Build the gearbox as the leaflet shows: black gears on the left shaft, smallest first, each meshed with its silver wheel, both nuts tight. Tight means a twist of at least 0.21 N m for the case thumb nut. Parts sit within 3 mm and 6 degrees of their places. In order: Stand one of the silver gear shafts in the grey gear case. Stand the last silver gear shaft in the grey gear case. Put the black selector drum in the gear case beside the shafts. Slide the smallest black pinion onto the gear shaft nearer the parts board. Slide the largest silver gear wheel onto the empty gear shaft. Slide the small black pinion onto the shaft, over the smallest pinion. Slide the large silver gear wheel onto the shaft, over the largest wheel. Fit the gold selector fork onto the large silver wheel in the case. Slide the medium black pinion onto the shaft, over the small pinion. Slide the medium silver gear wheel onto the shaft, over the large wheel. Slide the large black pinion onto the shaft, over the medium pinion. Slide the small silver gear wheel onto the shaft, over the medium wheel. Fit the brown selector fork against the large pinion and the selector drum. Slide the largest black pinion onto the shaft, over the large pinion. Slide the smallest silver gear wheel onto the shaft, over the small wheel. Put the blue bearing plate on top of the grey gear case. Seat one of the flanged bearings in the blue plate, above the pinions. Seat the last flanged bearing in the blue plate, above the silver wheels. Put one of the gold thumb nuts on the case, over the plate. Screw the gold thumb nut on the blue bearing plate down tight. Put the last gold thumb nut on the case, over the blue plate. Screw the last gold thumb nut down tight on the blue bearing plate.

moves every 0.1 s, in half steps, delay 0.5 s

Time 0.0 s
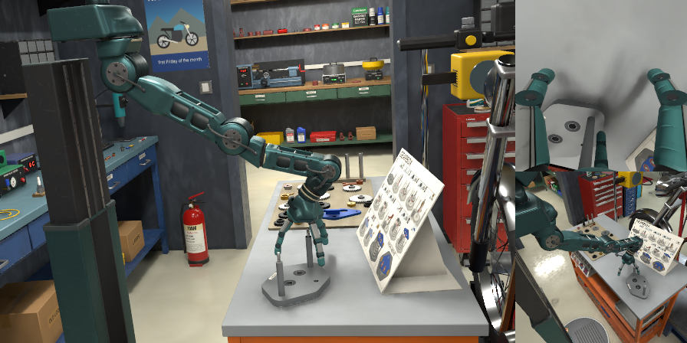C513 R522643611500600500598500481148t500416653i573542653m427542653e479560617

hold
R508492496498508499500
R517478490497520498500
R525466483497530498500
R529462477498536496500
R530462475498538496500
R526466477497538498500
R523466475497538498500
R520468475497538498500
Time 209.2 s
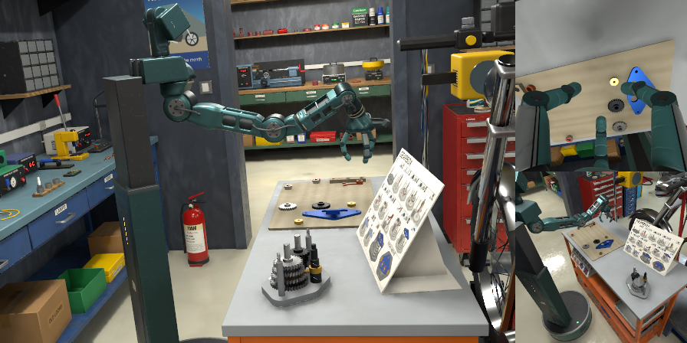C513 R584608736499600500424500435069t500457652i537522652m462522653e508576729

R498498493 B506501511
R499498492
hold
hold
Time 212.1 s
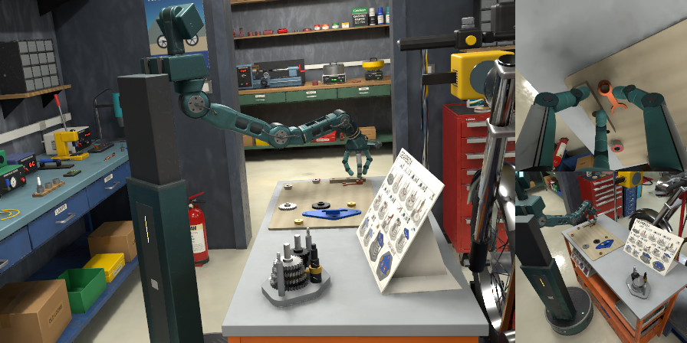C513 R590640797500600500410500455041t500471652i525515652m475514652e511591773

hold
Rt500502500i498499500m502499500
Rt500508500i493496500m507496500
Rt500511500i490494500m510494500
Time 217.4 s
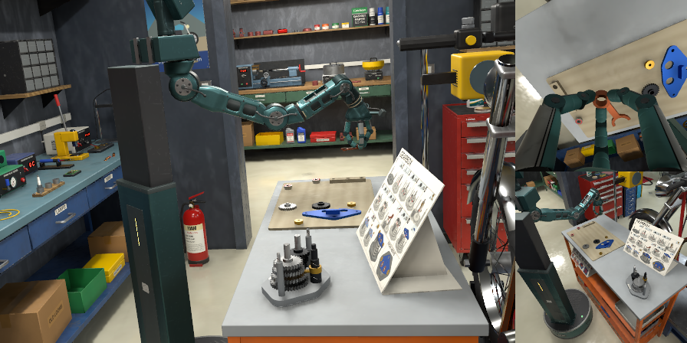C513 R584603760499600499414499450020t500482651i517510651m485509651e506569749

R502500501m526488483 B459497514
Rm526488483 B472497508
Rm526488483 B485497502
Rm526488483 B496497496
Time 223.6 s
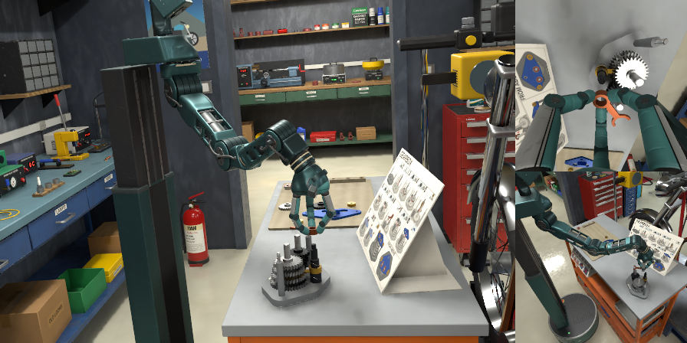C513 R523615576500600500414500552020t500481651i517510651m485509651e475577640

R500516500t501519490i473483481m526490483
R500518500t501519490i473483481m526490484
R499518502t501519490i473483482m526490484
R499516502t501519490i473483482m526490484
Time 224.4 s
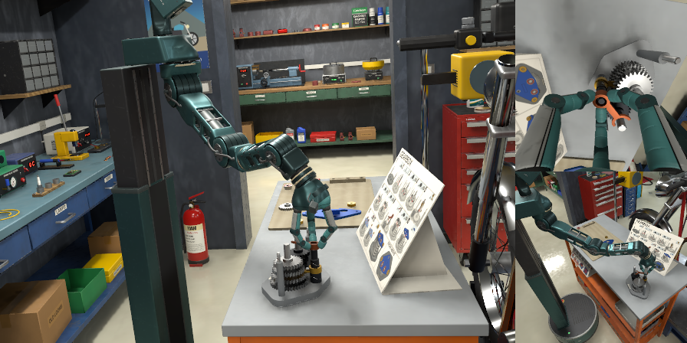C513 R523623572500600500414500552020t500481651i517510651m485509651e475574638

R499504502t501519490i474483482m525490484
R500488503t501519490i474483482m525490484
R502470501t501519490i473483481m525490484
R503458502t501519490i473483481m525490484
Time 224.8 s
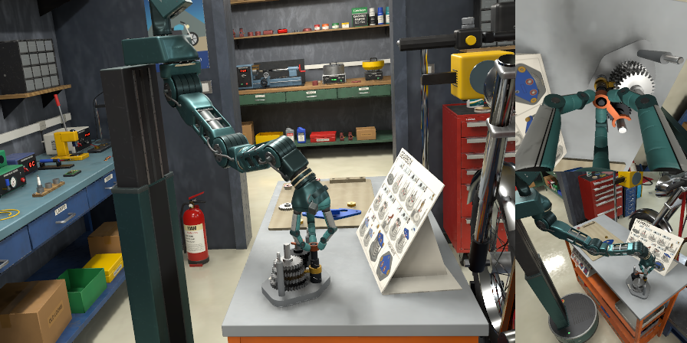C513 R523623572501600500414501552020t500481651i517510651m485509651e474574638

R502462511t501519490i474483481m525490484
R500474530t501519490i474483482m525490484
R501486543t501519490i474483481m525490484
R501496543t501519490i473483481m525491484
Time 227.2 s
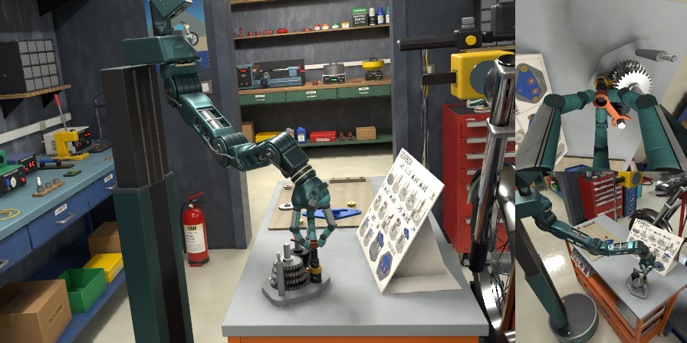C513 R523622573500600500415500552020t500481651i517510651m485509651e475574638

R498500496t501519490i474482482m524491485
R501500496t501519490i474482481m524491485
R502500497t501519490i474482481m524491485
R506500499t501519489i474482481m524491485
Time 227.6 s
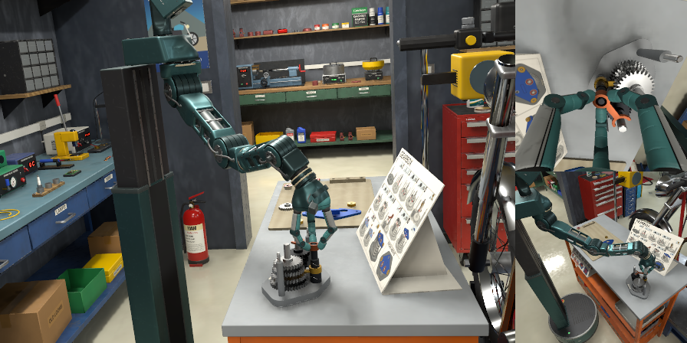C513 R523623573500600500415500552020t500481651i517510651m485509651e474575638

R506500502t501519489i474482481m524491485
R505500504t501519490i474482482m524491486
R499498504t501519490i474482482m524491485
Rt501519490i474482482m524491485
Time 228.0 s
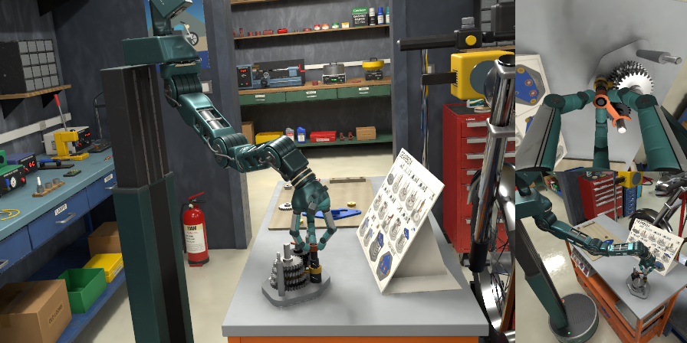C513 R522623572500600500415500552020t500481651i517510651m485509651e474574638

R497500500t501519490i474482481m524491485
R497502498t501519490i474482481m524491485
R498506499t501519490i474482482m524491486
R501508498t501519490i474482482m524491486
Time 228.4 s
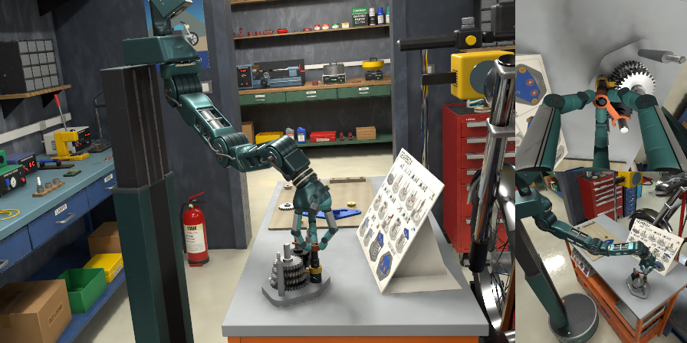C513 R523623573500600500415500552020t500481651i517510651m485509651e475574638

R500508500t501519490i474482482m524492486
Rt501519490i474482481m524492485
Rt501519490i474482481m524492485
Rt501519490i474482481m524492485
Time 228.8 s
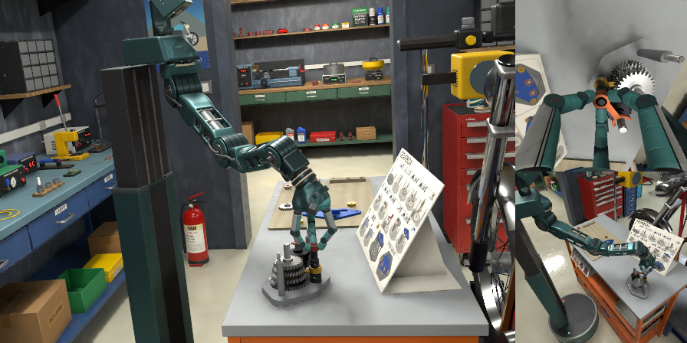C513 R523624573500600500415500552020t500481651i517510651m485509651e475574638

R500502500t501519490i474482482m524492486
R502508501t501519490i474482482m524492486
R502512501500498500500t501519490i474482481m524492485
R500512500500494500500t501519490i474482481m524492485
R501508498t501519490i474482482m524492486
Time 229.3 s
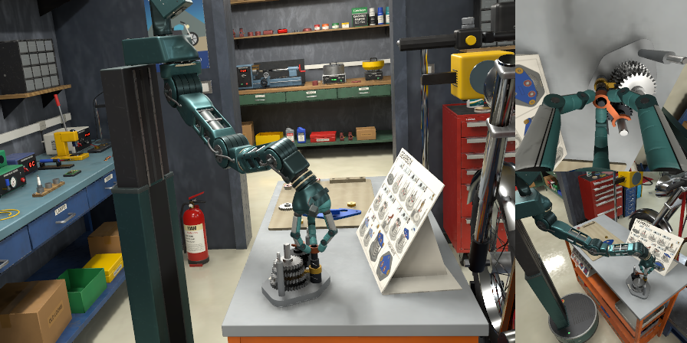C513 R523625573500600500415500552020t500481651i517510651m485509651e474574638

R501504498500506500500t501519490i474482482m524492486
R500502500500514500500t501519490i474482482m524492486
R500504500500506500500t501519490i474482481m524492485
R500506500500496500500t501519490i474482481m524492486
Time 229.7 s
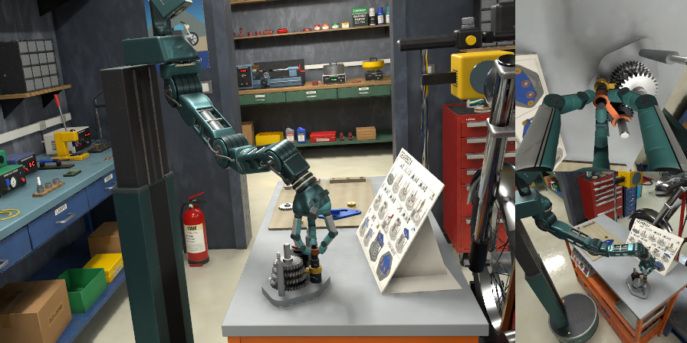C513 R523626573500600500415500552020t500481651i517510651m485509651e474575639

R500506500500494500500t501519490i474482482m524492486
R500508500t501519490i474482482m524492486
Rt501519490i474482482m524492486
R500502500t501519490i474482481m524492486
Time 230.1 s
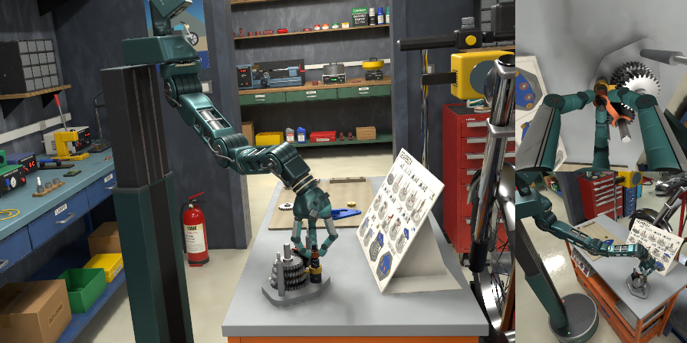C513 R523628573500600500416500555020t500481651i517510651m485509651e475575639

Rt501519490i474482481m524492486
Rt501519490i474482482m524492486
Rt501513494i482487489m516494492
R500498500t500503499i495497498m504499498
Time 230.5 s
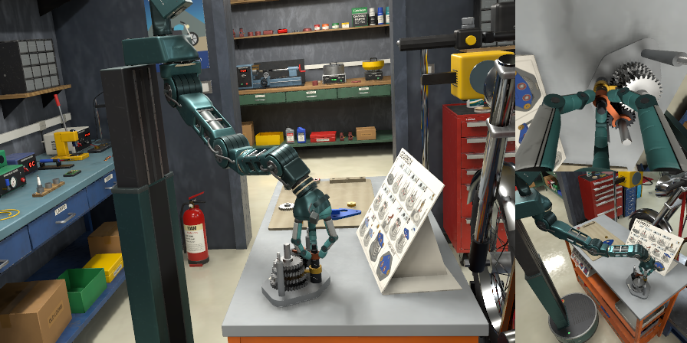C513 R523629573500600500415500552020t500481651i517510651m485509651e475575639

Rt500499500i501500500m499500500
R502498501t500499500m499501500
R502492501t500499500i501501500m499501500
R499472502t500498500i501501500m498501500
R499454502t500498499i502501499
R501450506500498500500t500498500i502501500m497502500
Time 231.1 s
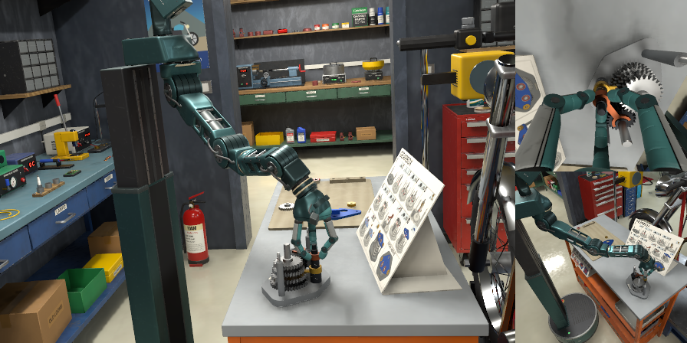C513 R523629573500600500415500552021t500481651i517510651m485509651e474575639

R507454515500494500500t500497501i502501501m497502501
R515464538502486501500i502501501m497502501
R520472561502476501500t500498501i502501501
R523482581500470500500m498501500
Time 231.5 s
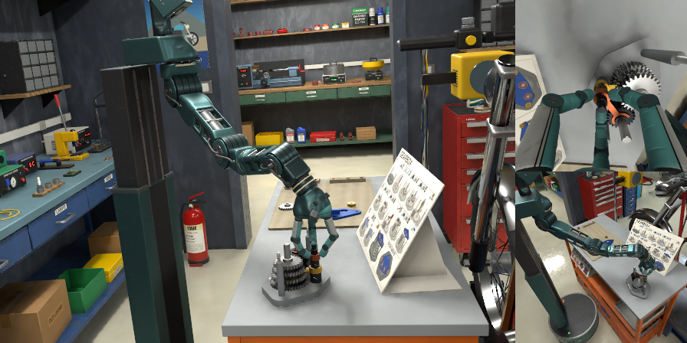C513 R523627573500600500415500552026t500478652i519511652m483510651e474575639

R525488595500466500500t500496500i504502500m496502500
R525496602502464501500t500490500i508505500m491505500
R522500605502462501500t500486500i512507500m487507501
R521508607502464501500t500484500i515508500m485509500
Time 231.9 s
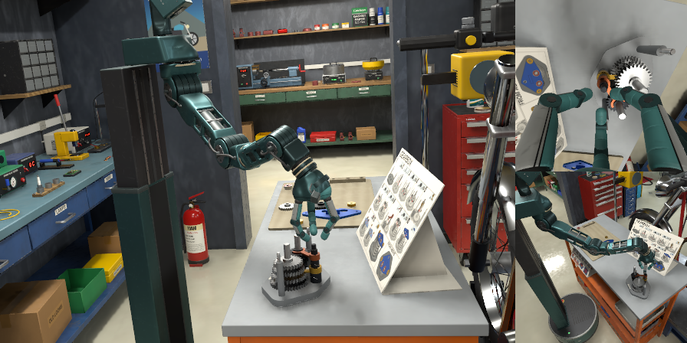C513 R524617577500600500412500548032t500475652i521512652m479512652e475575640

R518514607502466501500t500488500
R517518609502466501500i507504500
R516520608502466501500
R514520607502466501500
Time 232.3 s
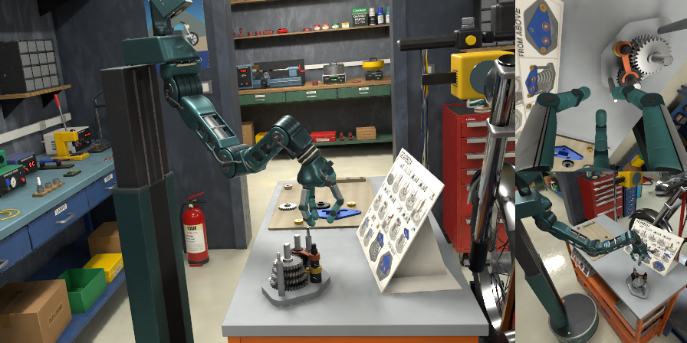C513 R529614596500600500403500525042t500470653i525515652m475515652e477585648

R512522605503466500500
R512522603503466500500
R511524604502468501500
R509522603502468501500
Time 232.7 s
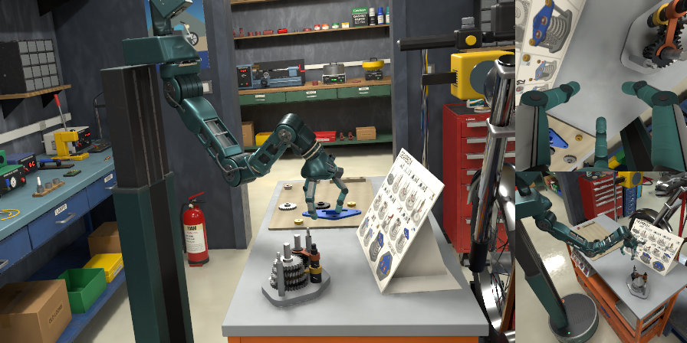C513 R533616619500600499400500499074t500454653i539523652m461523652e478595660

R509522603502468501500
R509522603502468501500
R508524605500466500500
R508524605501466498500
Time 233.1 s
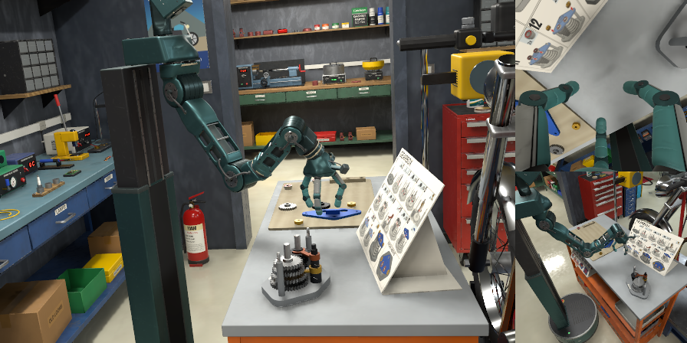C513 R536621641500600500403500474076t500453653i541523653m460523652e477602671

R510526606503468500500
R510524606502468501500
R508524605502468501500
R509522603501468498500
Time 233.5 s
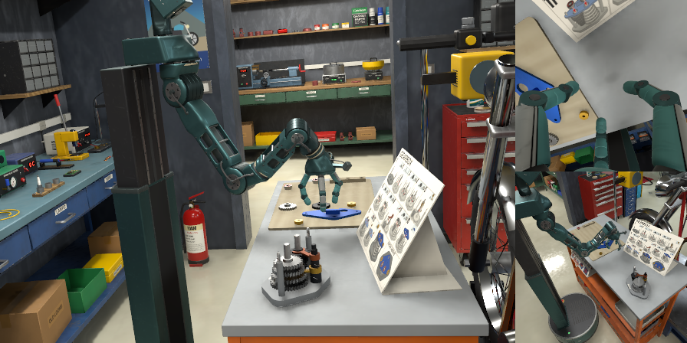C513 R538626664499600499413499452076t500453653i541523653m460523652e476606682

R509522603501468498500
R512522603502468501500
R513522601502468501500
R511518594501470498500
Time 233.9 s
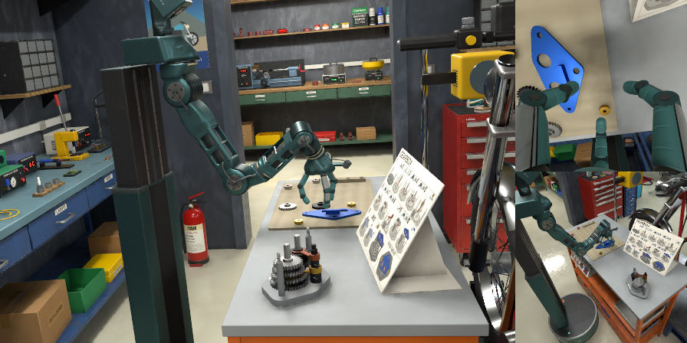C513 R540631687499600499427499431076t500453653i541523653m460523652e475609692

R506514581501476498500
R504510560503484500500
R501506536503490500500
R501502516501494498500
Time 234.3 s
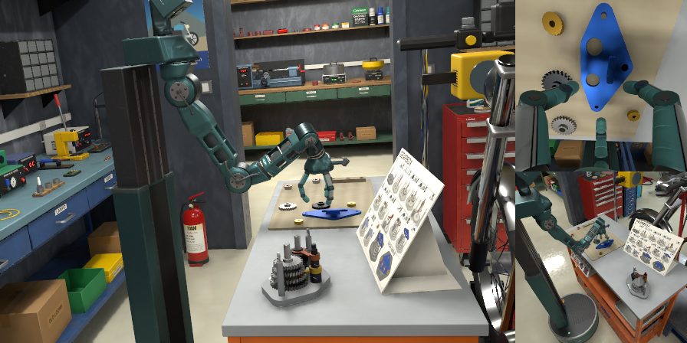C513 R543636709499600499446499416077t500453653i541523653m460523652e475610700

R500502503500498500500
hold
hold
R497516500
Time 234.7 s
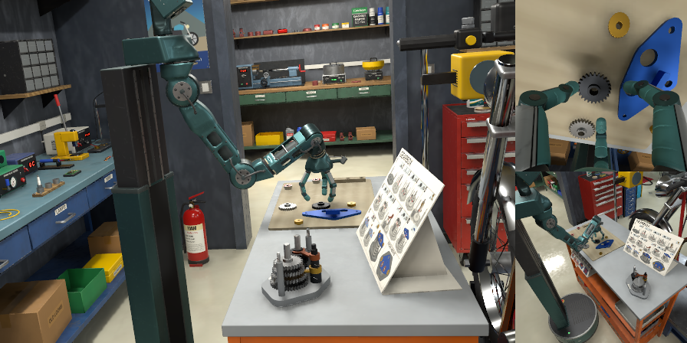C513 R544640727499600499462499407077t500453653i541523653m460523652e478609707

R497532500
R497538500
R500532500
R500520500
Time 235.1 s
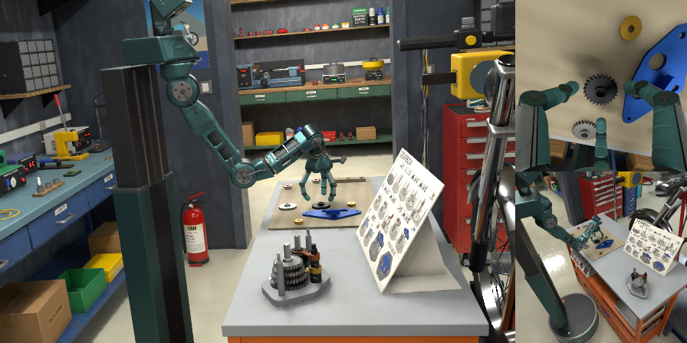C513 R544640729500600499465499406077t500453653i541523653m460523652e478609707

hold
hold
Rt500503500i498499500m502499500
Rt500509500i493496500m507496500
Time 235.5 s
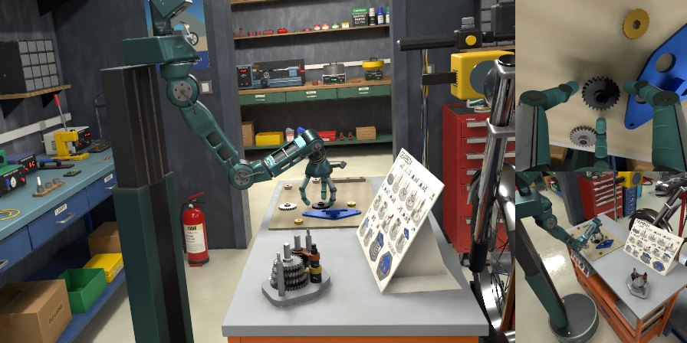C513 R544645729499600500464499407077t500453653i541523653m460523652e476610707

Rt500512500i490494500m510494500
Rt500512500i490494500m510494500
Rt500500499i496497500m500500501
Rt500506498i494496498m507496498
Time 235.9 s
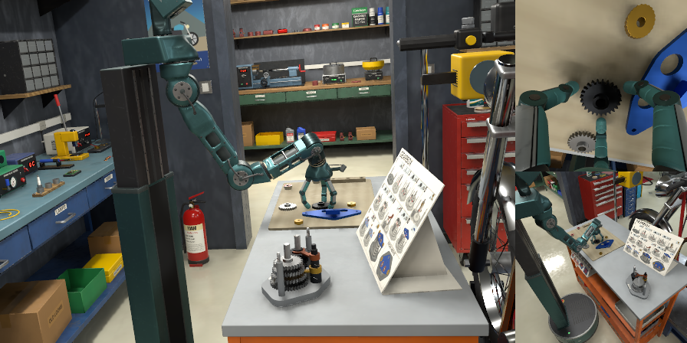C513 R544648729500600499465499406076t500453653i540523652m460523652e475610707

Rt500516495i482490494m518489494
Rt500525492i472484488m529483488
Rt500525491i470483487m531482486
Rt500520493i470483487m531482486
Rt500517493i471483487
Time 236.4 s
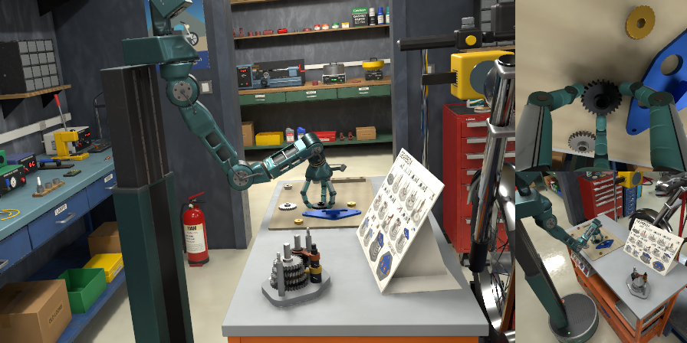C513 R544647729500600500465500407063t500461653i535520653m466520653e475610707

hold
R498506499
R497488498
R497470498
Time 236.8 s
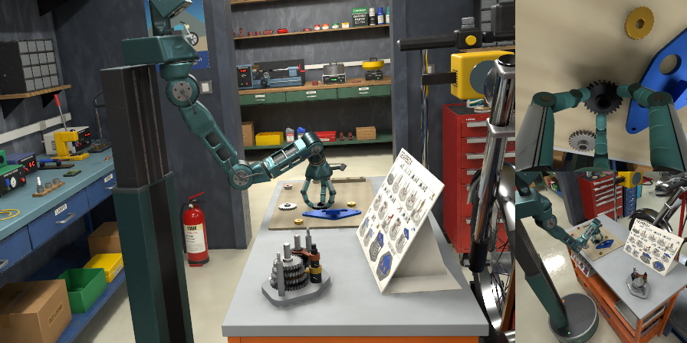C513 R544647729500600500464500407049t500472650i531518651m469518651e475610707

R501460498
R500462500
R500476500
R500490500
hold
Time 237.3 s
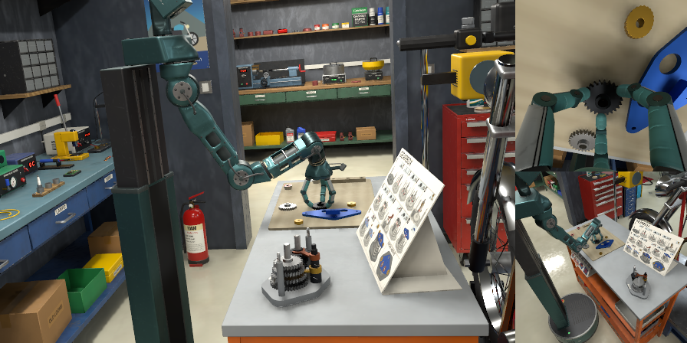C513 R544646729499600499464499407049t500472650i531518652m469518652e475610707

hold
R495494476500508500500
R489486450500518500500
R481480424500528500500
